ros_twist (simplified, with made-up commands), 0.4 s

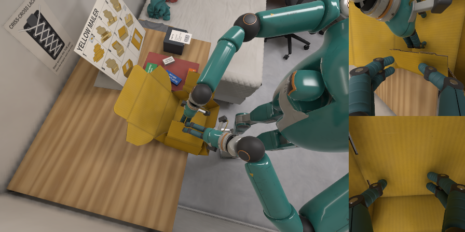R 542 37 20, 14 -1 -99, 25 97 2, 78, tips 0 -48 146, 12 47 147, -12 46 146. L 524 146 141, 58 -37 -73, -72 19 -67, 46, tips 0 31 145, 12 -32 147, -12 -32 147. Base. Camera 615 307 741, -3 -35 -94, -100 -5 5

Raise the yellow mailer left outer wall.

right_twist: {linear: {x: 0.000, y: 0.000, z: 0.000}, angular: {x: 0.00, y: 0.00, z: 0.00}}
right_gripper: {position: 0.081}
right_thumb: {thumb_x: 0.000, thumb_y: 0.000, thumb_z: 0.000}
right_index: {index_x: 0.000, index_y: 0.000, index_z: 0.000}
right_middle: {middle_x: 0.000, middle_y: 0.000, middle_z: 0.000}
left_twist: {linear: {x: 0.032, y: 0.148, z: 0.038}, angular: {x: 0.00, y: 0.00, z: 0.00}}
left_gripper: {position: 0.049}
left_thumb: {thumb_x: 0.000, thumb_y: 0.005, thumb_z: 0.002}
left_index: {index_x: 0.000, index_y: 0.000, index_z: 0.000}
left_middle: {middle_x: 0.000, middle_y: 0.000, middle_z: 0.000}
cmd_vel: {linear: {x: 0.000, y: 0.000}, angular: {z: 0.000}}
